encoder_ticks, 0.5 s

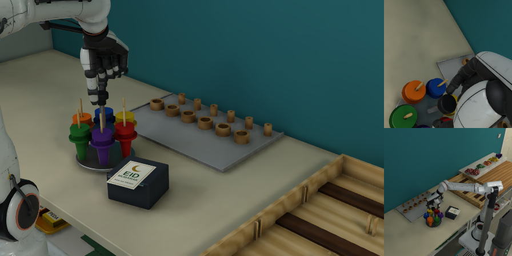R joints -23 -11 111 -5 58 -34, 486 232 206, -8 -6 -99, 79 60 -10, 38, tips 22 25 176, 21 108 178, 9 61 105, -14 57 94, -30 56 85. Torso joints 422. Base. Camera -350 -895 779, 66 61 -44, 68 -73 0
1789,1928,3314,1986,2706,1656,38,22,25,176,21,108,178,9,61,105,-14,57,94,-30,56,85,422,0,0,2048

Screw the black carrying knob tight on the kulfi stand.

1791,1936,3306,1984,2705,1660,23,22,36,177,21,95,178,9,62,105,-14,57,94,-30,55,84,422,0,0,2048
